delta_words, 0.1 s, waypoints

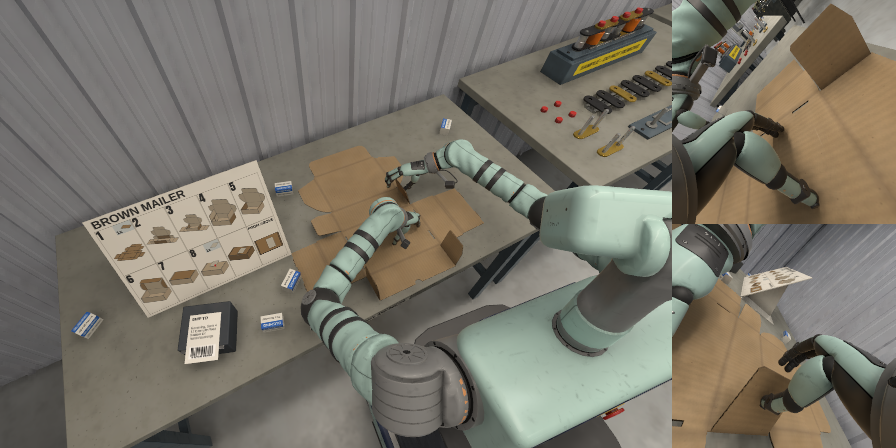R 179 830 704, -38 93 0, -93 -38 1, 45, tips 12 10 105, 18 67 105, 4 67 105. L 200 882 561, 1 100 1, -76 2 -65, 81, tips 13 11 103, 18 -89 104, 4 -91 105. Base. Camera 896, -1 83 56, 100 2 0

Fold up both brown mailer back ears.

R left 30 down 20 near 10 tipaway 0 close 1t500502499i500500500m500500500 L left 1 down 6 tipnear 1t499499501i500500500m499505501 B500499500
